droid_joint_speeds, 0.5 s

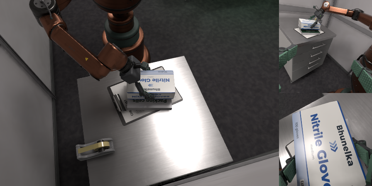R joints 12 88 -16 75 -62 57 -52, 584 -584 81, 50 29 -82, 51 -86 0, 119. L joints 36 43 -7 112 -67 78 -40, 438 64 279, -8 -94 -33, -100 7 4, 138. Torso joints 380. Camera 767 -987 839, -24 40 -88, 86 51 -1

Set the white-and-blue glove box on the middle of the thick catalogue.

[-0.01, -0.04, -0.02, -0.02, -0.02, -0.03, -0.03, 0.20, 0.00, 0.00, 0.00, 0.00, 0.00, 0.00, 0.00, 0.00, 0.000]
